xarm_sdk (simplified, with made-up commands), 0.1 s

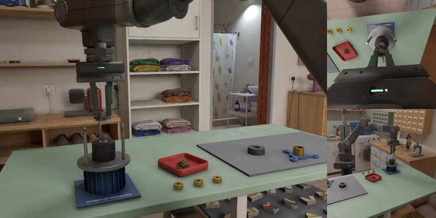R 504 509 208, 0 0 -100, -35 94 0, 20. Camera -165 350 318, 99 1 -16, 1 -100 -1
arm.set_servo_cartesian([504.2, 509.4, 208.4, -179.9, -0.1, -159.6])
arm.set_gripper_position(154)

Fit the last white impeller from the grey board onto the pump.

arm.set_servo_cartesian([502.2, 512.5, 188.3, -180.1, -0.1, -159.6])
arm.set_gripper_position(112)
